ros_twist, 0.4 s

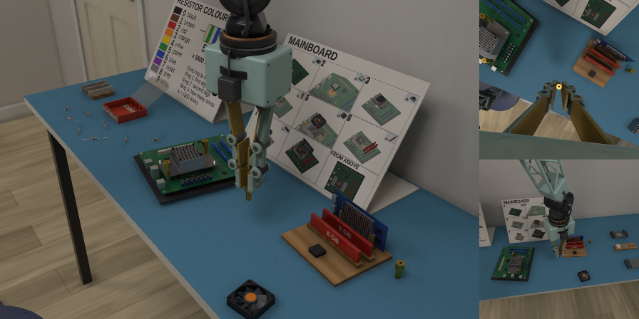R 549 -531 146, 1 -1 -100, 28 -96 1, 13. Camera 75 -1125 632, 52 68 -51, 79 -61 0

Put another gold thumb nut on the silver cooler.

twist: {linear: {x: -0.009, y: 0.144, z: -0.002}, angular: {x: 0.01, y: 0.01, z: 0.16}}
gripper: {position: 0.011}
